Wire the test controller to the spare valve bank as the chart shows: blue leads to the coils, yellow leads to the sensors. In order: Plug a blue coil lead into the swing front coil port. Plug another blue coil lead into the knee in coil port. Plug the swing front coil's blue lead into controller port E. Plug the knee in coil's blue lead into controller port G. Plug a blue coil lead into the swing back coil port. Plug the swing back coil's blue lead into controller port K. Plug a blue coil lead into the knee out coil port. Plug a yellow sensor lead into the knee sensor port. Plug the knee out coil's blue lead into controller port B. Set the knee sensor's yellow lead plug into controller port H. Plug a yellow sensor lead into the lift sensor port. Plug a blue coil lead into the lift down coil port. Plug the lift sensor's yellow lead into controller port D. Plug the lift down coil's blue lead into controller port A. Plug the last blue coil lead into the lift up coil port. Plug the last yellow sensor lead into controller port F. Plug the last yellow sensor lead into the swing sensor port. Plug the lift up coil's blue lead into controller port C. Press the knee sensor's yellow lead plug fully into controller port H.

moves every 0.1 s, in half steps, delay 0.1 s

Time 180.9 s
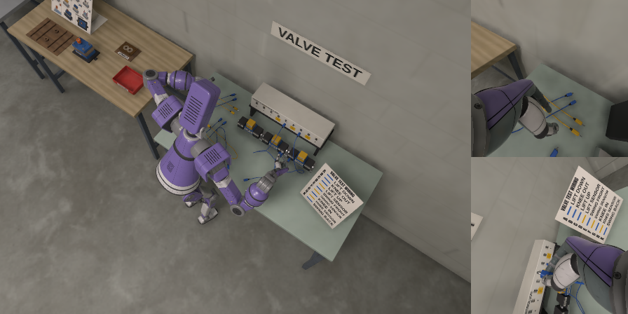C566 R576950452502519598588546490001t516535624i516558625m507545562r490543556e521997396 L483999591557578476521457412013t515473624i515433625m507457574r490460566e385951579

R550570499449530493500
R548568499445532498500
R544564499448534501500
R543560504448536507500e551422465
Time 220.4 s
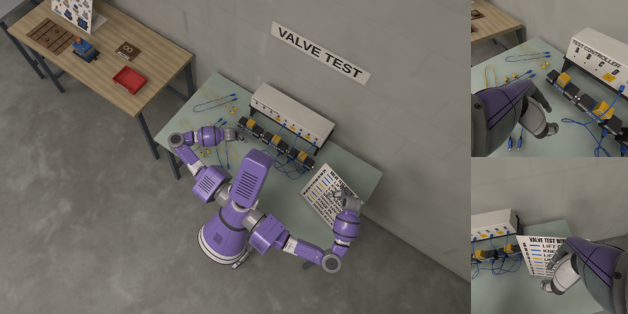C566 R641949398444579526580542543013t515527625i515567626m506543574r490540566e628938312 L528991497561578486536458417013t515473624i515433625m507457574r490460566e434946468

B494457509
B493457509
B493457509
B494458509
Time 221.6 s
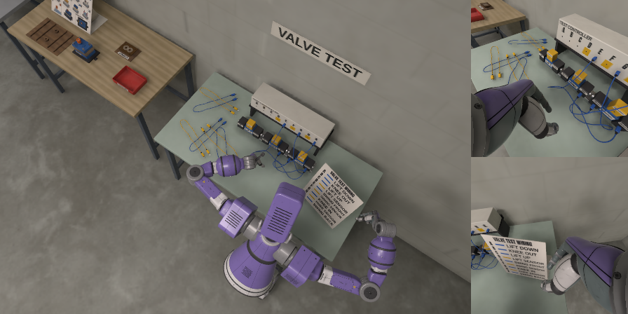C566 R674949368442579522576542549013t515527625i515567626m506543574r490540566e668938281 L554991458561578491542458420013t515473624i515433625m507457574r490460566e462946421

B494462508
B494462509
B495463508
B495463508
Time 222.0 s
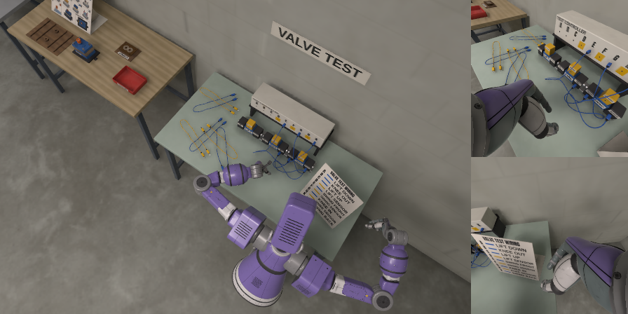C566 R685949359442579520575542551013t515527625i515567626m506543574r490540566e681938272 L562991446562578492544458421013t515473624i515433625m507457574r490460566e472946407

B495464507
B494466507
B494466507
B495467507
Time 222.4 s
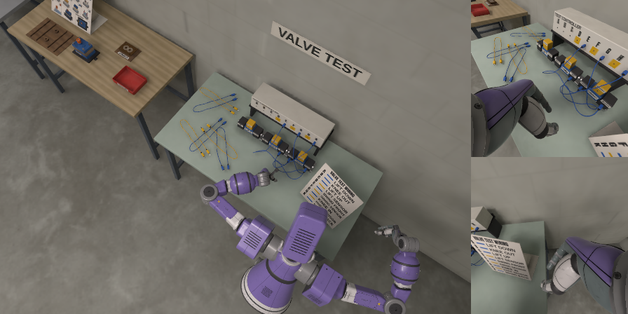C566 R695949352441579519574542553013t515527625i515567626m506543574r490540566e693938264 L570991436562578494546458422013t515473624i515433625m507457574r490460566e481946394

B496469507
B496470507
B495470506
B495472506
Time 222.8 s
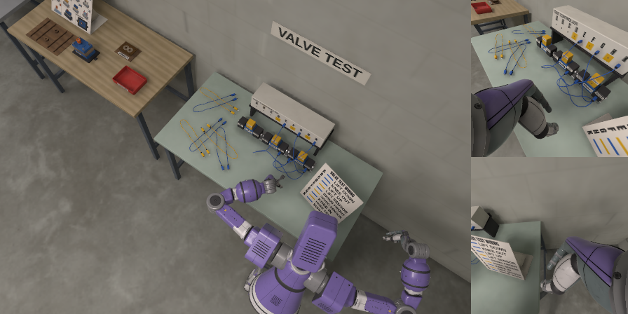C566 R704949345441579518572542554013t515527625i515567626m506543574r490540566e704938258 L578991427562578495548458423013t515473624i515433625m507457574r490460566e489946383

B496472506
B496474506
B496476505
B496477505
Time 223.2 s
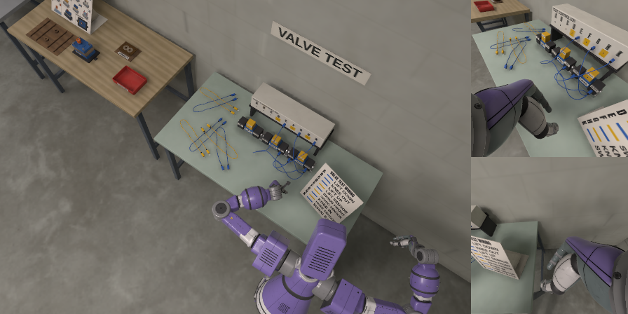C566 R712949339440579517571542556013t515527625i515567626m506543574r490540566e713938252 L584991418562578496549458424013t515473624i515433625m506457574r490460566e496946374

B497477504
B497479504
B497480504
B497482504
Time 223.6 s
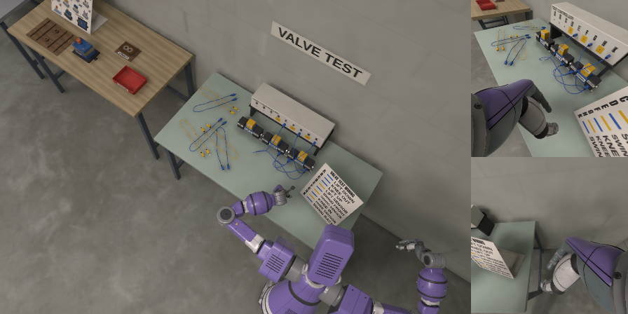C566 R719949334440579516571542557013t515527625i515567626m506543574r490540566e721938247 L590991412562578497550458425013t515473624i515433625m506457574r490460566e502946366

B497483504
B498485503
B498486503
B498488503
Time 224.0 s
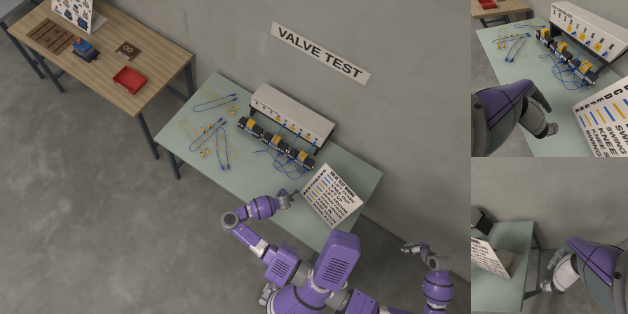C566 R723949331440579515570542557013t515527625i515567626m506543574r490540566e727938244 L594991407562578498551458425013t515473624i515433625m507457574r490460566e507946360

B498489503
B499490502
B499492501
B499494501
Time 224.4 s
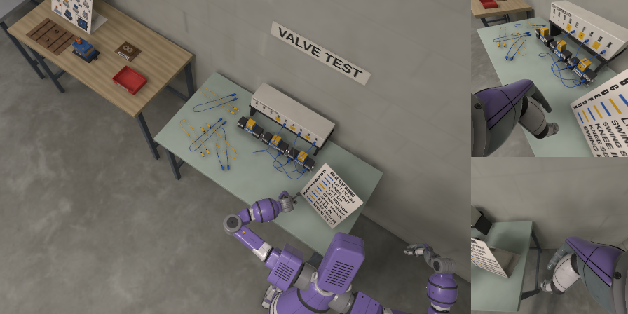C566 R727949329440579515570542558013t515527625i515567626m506543574r490540566e731938242 L597991404562578498551458425013t515473624i515433625m507457574r490460566e510946357

B499495501
hold
B500498501
hold
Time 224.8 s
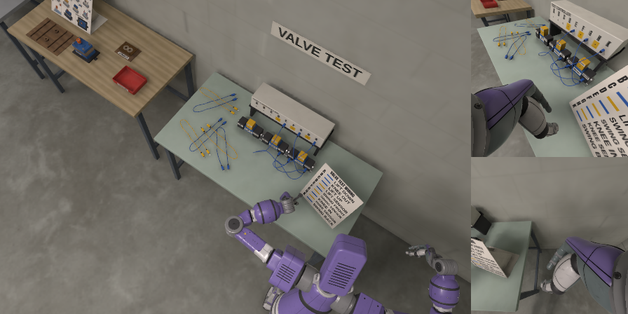C566 R728949328440579515570542558013t515527625i515567626m506543574r490540566e733938240 L598991403562578498552458426013t515473624i515433625m507457574r490460566e512946355

B500501500
B500503500
B501504501
B502505501
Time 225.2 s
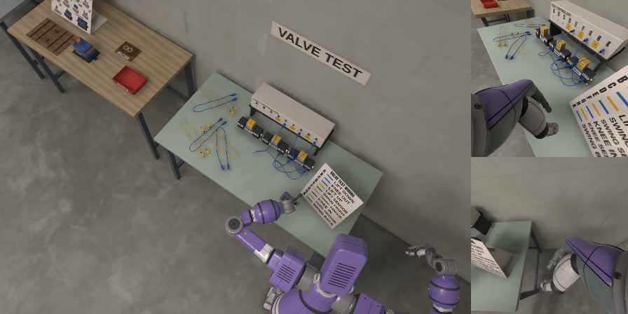C566 R728949328440578515569542558013t515527625i515567626m506543574r490540566e732938241 L598991403562578498552458426013t515473624i515433625m507457574r490460566e511946355

B502506501
B503508502
B503509502
B504511502
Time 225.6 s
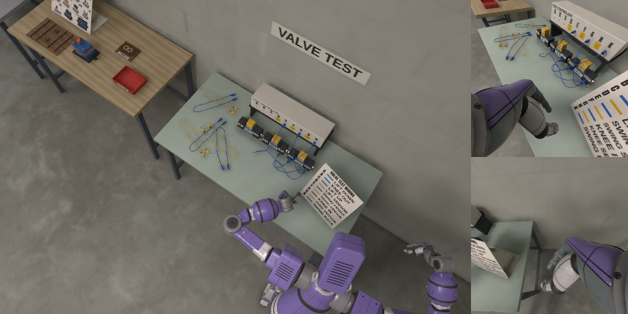C566 R726949330440578514569542558013t515527625i515567626m506543574r490540566e731938243 L596991405562578499552458426013t515473624i515433625m507457574r490460566e509946357

B504512503
B504513503
B505515503
B506516503
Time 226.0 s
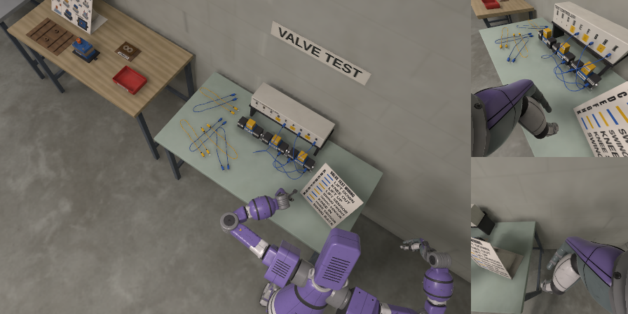C566 R722949335440579514569542559013t515527625i515567626m506543574r490540566e728938248 L591991409562578499553458426013t515473624i515433625m507457574r490460566e505946360

B506517504
B506519504
B506520504
B507521505
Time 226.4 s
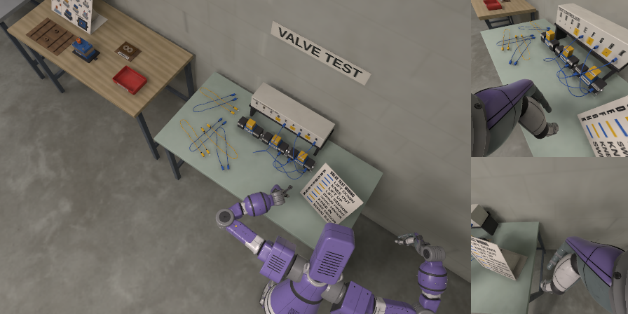C566 R717949342439578513568542560013t515527625i515567626m506543574r490540566e723938255 L585991414562578500553458427013t515473624i515433625m507457574r490460566e499946364

B507522505
B508523505
B508525505
B509526506
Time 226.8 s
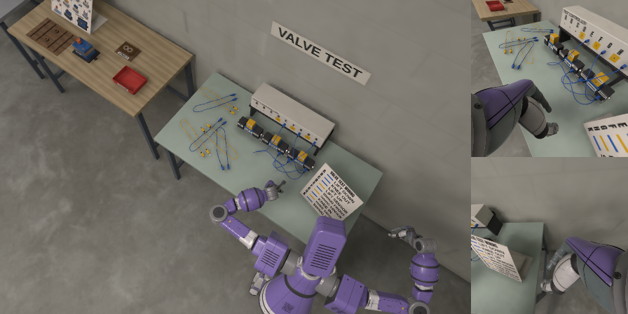C566 R709949351439579512567542561013t515527625i515567626m506543574r490540566e717938264 L576991421562578501554458428013t515473624i515433625m507457574r490460566e492946370

B509527506
B509528506
B509529506
B510531506
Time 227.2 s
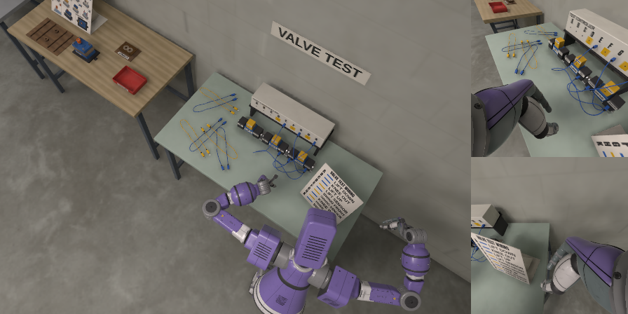C566 R700949361439579511566542562013t515527625i515567626m506543574r490540566e709938274 L566991429562578502556457429013t515473624i515433625m507457574r490460566e482946377

B510531506
B511532507
B511533507
B511533507
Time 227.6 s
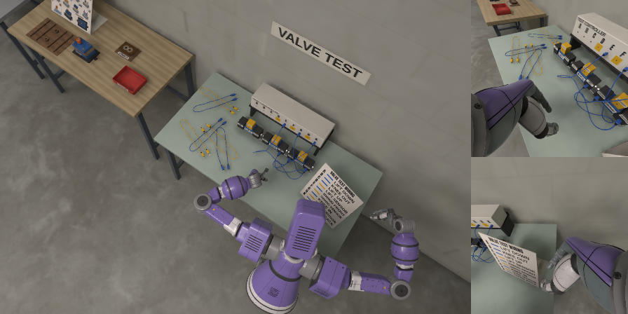C566 R689949373439579510565542563013t515527625i515567626m506543574r490540566e700938287 L554991439562578503557458430013t515473624i515433625m507457574r490460566e471946385

B511534507
B512535508
B512536508
B512537508
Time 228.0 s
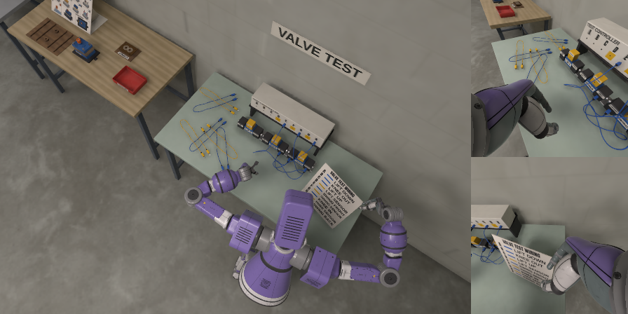C566 R677949386439578509564542564013t515527625i515567626m506543574r490540566e689938300 L540991449562578504558458431013t515473624i515433625m507457574r490460566e458946393

B512538508
B513539508
B513539508
B513539509
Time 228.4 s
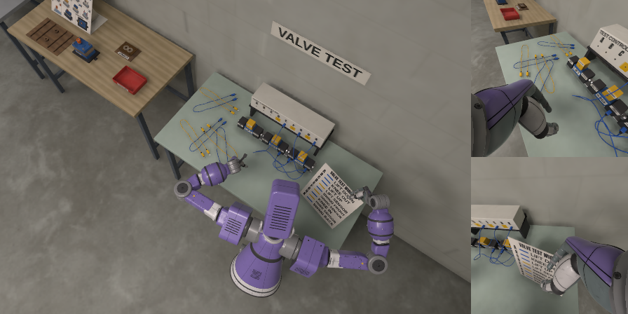C566 R663949400439579508562542566013t515527625i515567626m506543574r490540566e677938314 L525991459562578506560458432013t515473624i515433625m507457574r490460566e444946402

B513539509
B513540509
B513541508
B513541508
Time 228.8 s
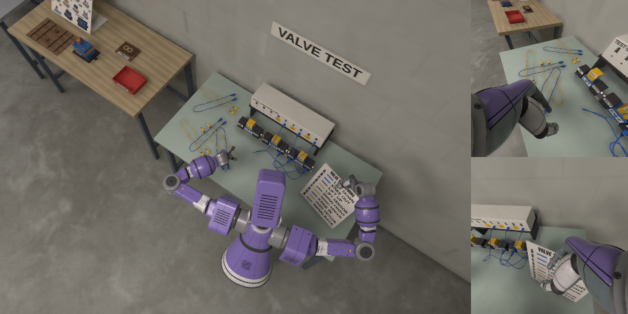C566 R648949415438578506560542567013t515527625i515567626m506543574r490540566e665938329 L508991470562578507562458434013t515473624i515433625m507457574r490460566e429946411

B513541509
B514542509
B514543509
B514542509
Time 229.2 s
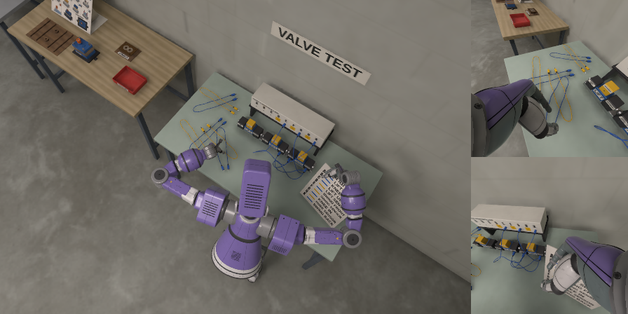C566 R632949429438578504559542569013t515527625i515567626m506543574r490540566e651938344 L491991481561578509564458435013t515473624i515433625m507457574r490460566e414946420

B514542509
B514543509
B514544510
B514544510
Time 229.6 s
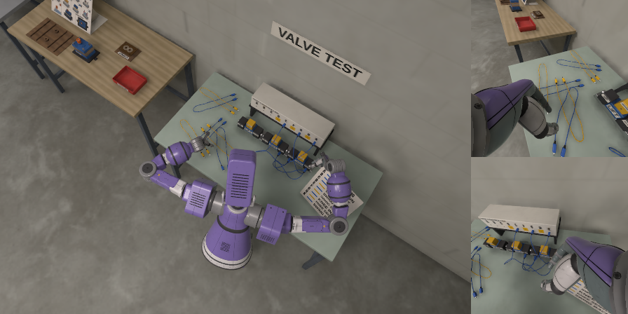C566 R615949444438578503557542570013t515527625i515567626m506543574r490540566e636938359 L473991492561578510565458437013t515473624i515433625m507457574r490460566e397946428

B514542509
B514543509
B514543509
B514543509
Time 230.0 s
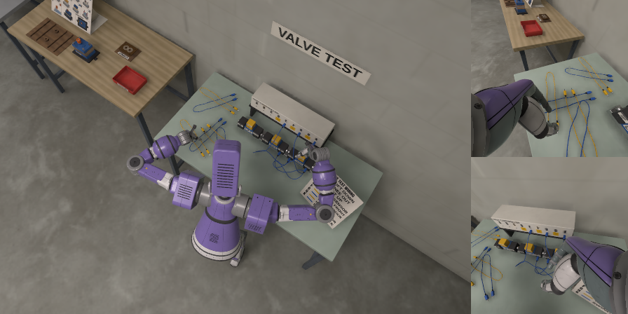C566 R598949458438578501555542572013t515527625i515567626m506543574r490540566e621938374 L454991502561578512567458439013t515473624i515433625m507457574r490460566e380946437

B514543509
B514543509
B514543509
B514542509
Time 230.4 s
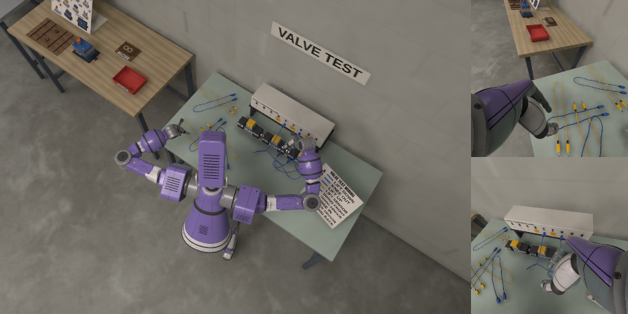C566 R580949472438579499553542573013t515527625i515567626m506543574r490540566e606938388 L435991512561578514568458441013t515473624i515433625m507457574r490460566e363946445

B514541509
B513540509
B513541509
B513541509
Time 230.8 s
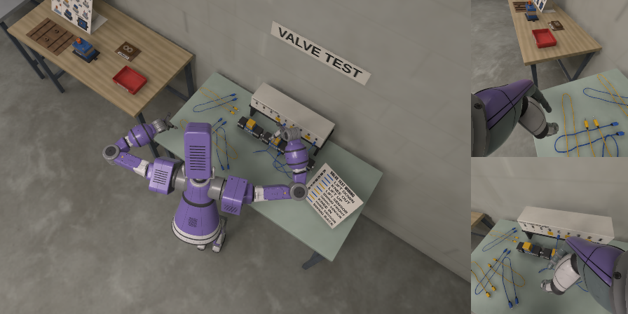C566 R563949485438579498551542575013t515527625i515567626m506543574r490540566e590938402 L417991521560578515570458443013t515473624i515433625m507457574r490460566e347946452

B514541509
B513539508
B513539508
B512537508
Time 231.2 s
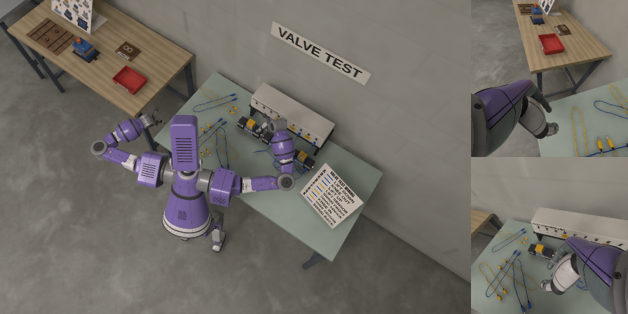C566 R545949497438579496549542576013t515527625i515567626m506543574r490540566e575938415 L398991530560578517571458444013t515473624i515433625m507457574r490460566e330946458

B512538508
B512537508
B512535508
B511534507
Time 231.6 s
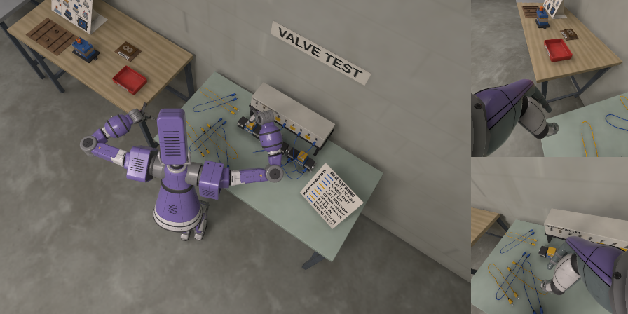C566 R529949507438579495547542577013t515527625i515567626m506543574r490540566e561938426 L381991537559578518573458446013t515473624i515433625m507457574r490460566e315946464

B511534507
B511533507
B511533507
B510531507
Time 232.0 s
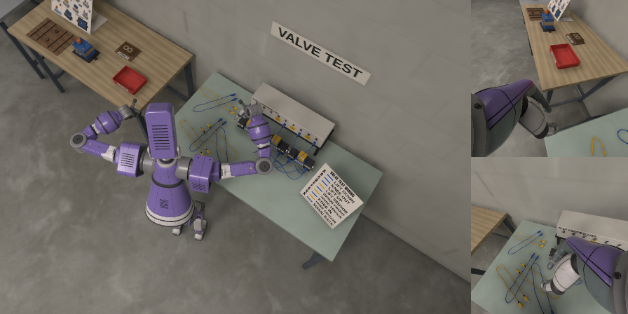C566 R514949517438579493546542578013t515527625i515567626m506543574r490540566e548938436 L366991543559578520574458448013t515473624i515433625m507457574r490460566e301946469

B510530507
B510529506
B509528506
B509528506
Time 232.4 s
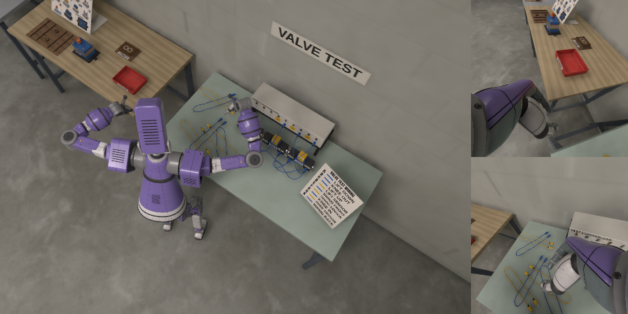C566 R500949525439579492544542579013t515527625i515567626m506543574r490540566e536938445 L352991548559578521575458449013t515473624i515433625m507457574r490460566e288946473

B509527506
B508525505
B508523505
B508523505
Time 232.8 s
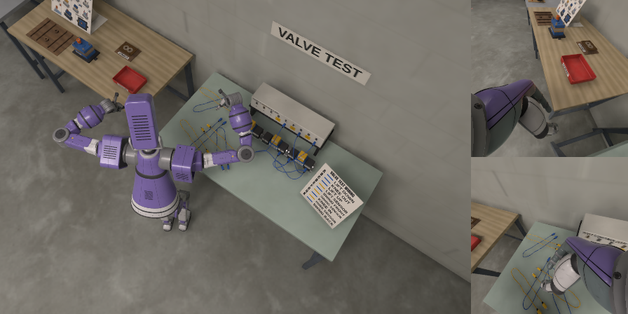C566 R488949532439579491543542580013t515527625i515567626m506543574r490540566e525938453 L339991553558578522576457450013t515473624i515433625m507457574r490460566e277946476

B507521504
B506520504
B506519504
B506518504
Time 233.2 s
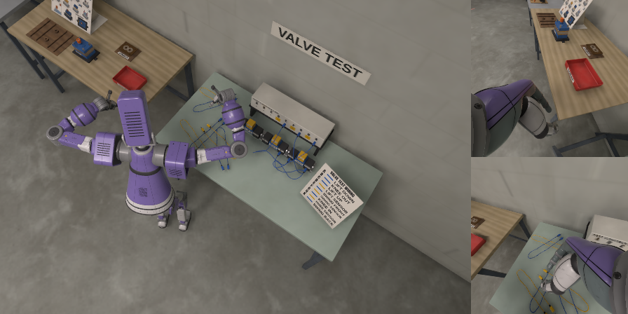C566 R478949537439579490542542580013t515527625i515567626m506543574r490540566e516938458 L329991556558578522576457451013t515473624i515433625m507457574r490460566e268946479

B506516504
B505515503
B505514503
B504513503
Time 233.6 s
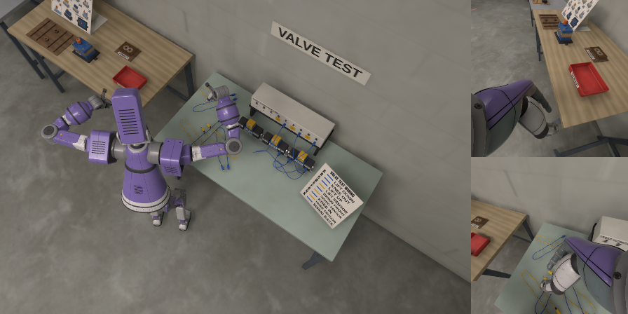C566 R471949542439579490541542581013t515527625i515567626m506543574r490540566e509938463 L321991559558578523577457452013t515473624i515433625m507457574r490460566e261946481

B503511503
B503510502
B503508501
B503507501
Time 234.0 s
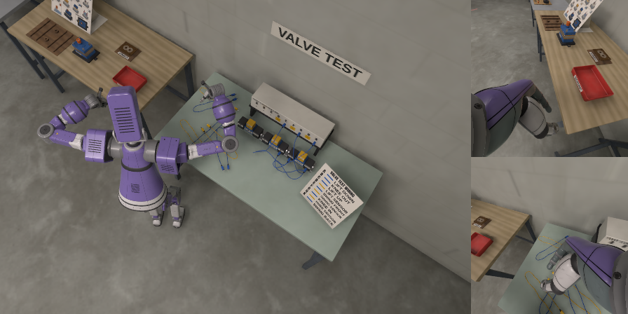C566 R465949544439579489540542581013t515527625i515567626m506543574r490540566e504938466 L316991560557578523577458453013t515473624i515433625m507457574r490460566e256946482

B502506501
B501504501
B501502501
hold
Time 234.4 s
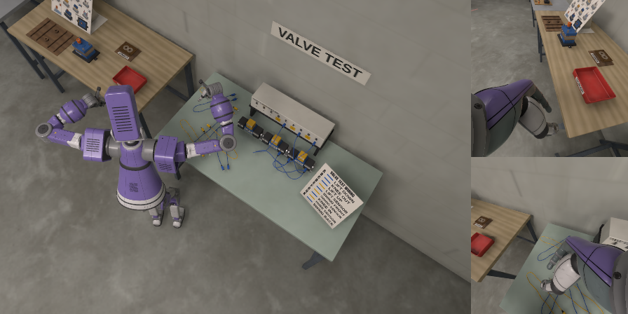C566 R462949546439579489540542581013t515527625i515567626m506543574r490540566e502938468 L313991562557578524577457453013t515473624i515433625m506457574r490460566e253946483

hold
hold
hold
R503508494502494500500
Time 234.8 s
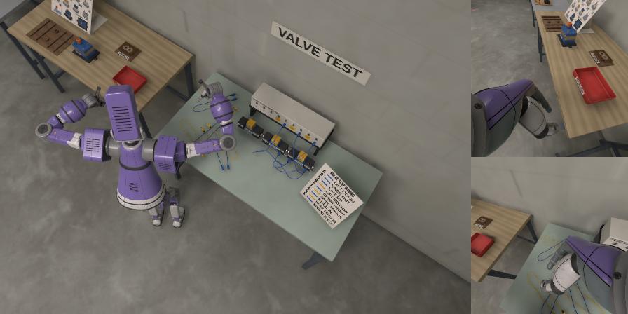C566 R462949546439579489540542581013t515527625i515567626m506543574r490540566e502938468 L313991562557578524577458453013t515473624i515433625m507457574r490460566e253946483

R509518489502486498500
R516536476504472498500
R520552464508460497500
R525566455510450497500
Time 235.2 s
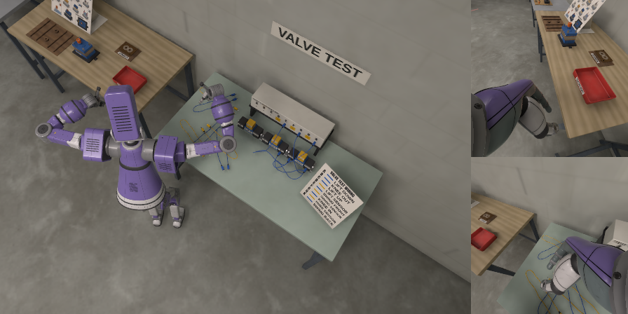C566 R464953543441579484531541586013t515527625i515567626m506543574r490540566e502939464 L313991562557578524577457453013t515473624i515433625m507457574r490460566e253946483

R529572451512446497500
R531574452512444497500
R532574456512444499500
R534574456510444499500
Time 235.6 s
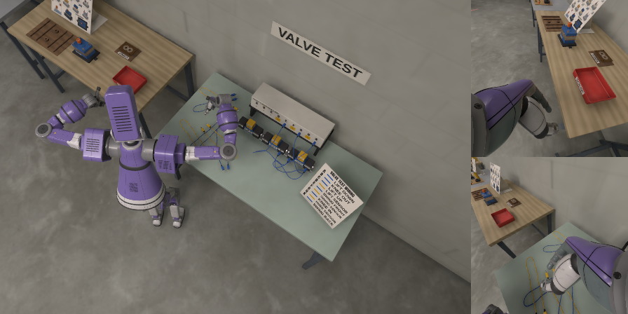C566 R470967533452583470498533594013t515527625i515567626m506543574r490540566e503938453 L313991562557578524577457453013t515473624i515433625m507457574r490460566e253946483

R535572454510446501500
R533570450512444503500
R531570447512444503500
R533570448510444503500
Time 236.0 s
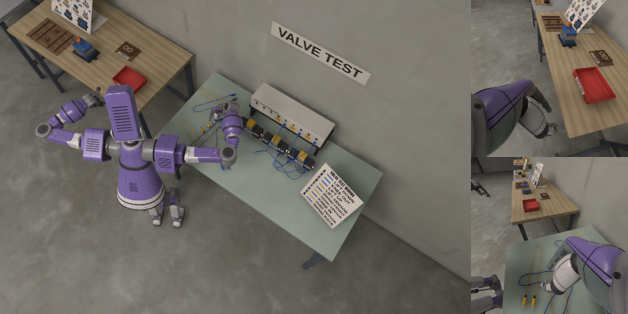C566 R478983523465585460460525588013t515527625i515567626m506543574r490540566e503938448 L313991562557578524577458453013t515473624i515433625m507457574r490460566e253946483

R535572452511444505500
R535576454509444505500
R533576454509446505500
R533576452509444507500
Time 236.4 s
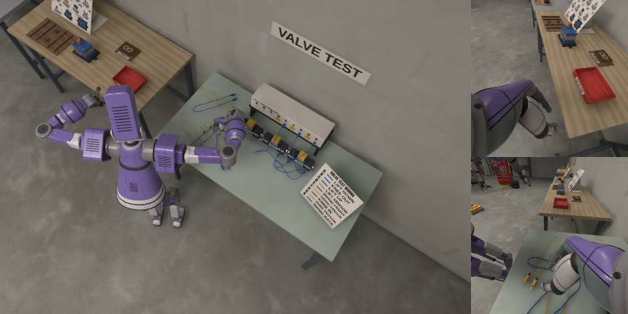C566 R485998512479587456428517567013t515527625i515567626m506543574r490540566e503939449 L313991562557578524577458453013t515473624i515433625m507457574r490460566e253946483

R531574450507444509500
R529574451507444509500
R529574449505446508500
R529576451505448508500
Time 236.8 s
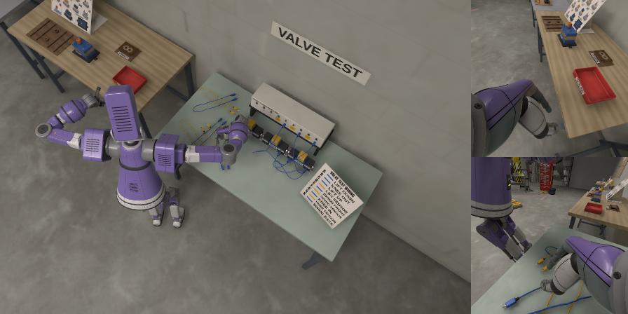C566 R492999502491589455407509535013t515527625i515567626m506543574r490540566e503944453 L313991562557578524577458453013t515473624i515433625m507457574r490460566e253946483

R529576455503450508500
R526568461501458508500
R523556467501468506500
R516542476500480504500
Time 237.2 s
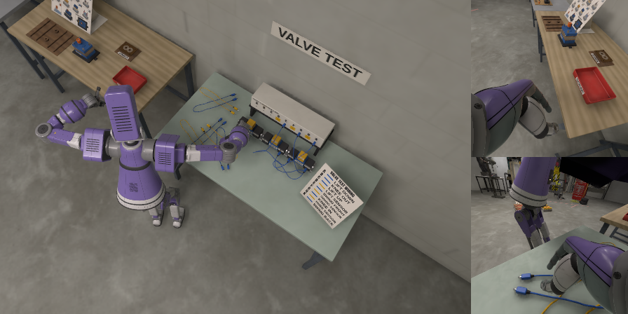C566 R499999492501590456400502501013t515527625i515567626m506543574r490540566e502951459 L313991562557578524577458453013t515473624i515433625m507457574r490460566e253946483

R508528485500490500500e497504508
R503514494
hold
R500502500500500500500
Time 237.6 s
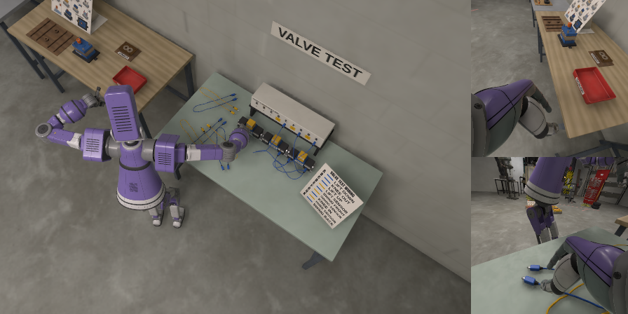C566 R501999489504590456400500491013t515527625i515567626m506543574r490540566e502953461 L313991562557578524577458453013t515473624i515433625m507457574r490460566e253946483

hold
hold
R501502490t501502499i500497499
R502508478500498500500t501502500
R504522465500496500500t500502500
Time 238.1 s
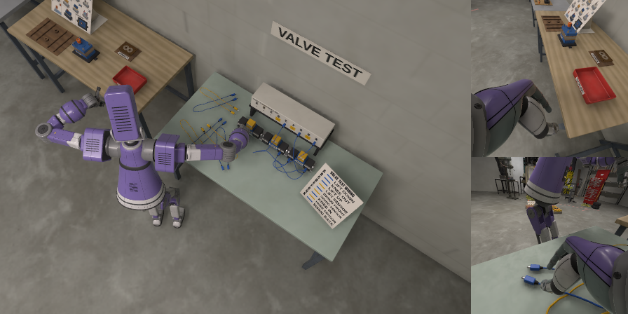C566 R501999488504590456400500491013t515527624i515567626m506543574r490540566e502953461 L313991562557578524577458453013t515473624i515433625m507457574r490460566e253946483

R504534459500494500500
R504538465
R501534476500496500500
R501526488
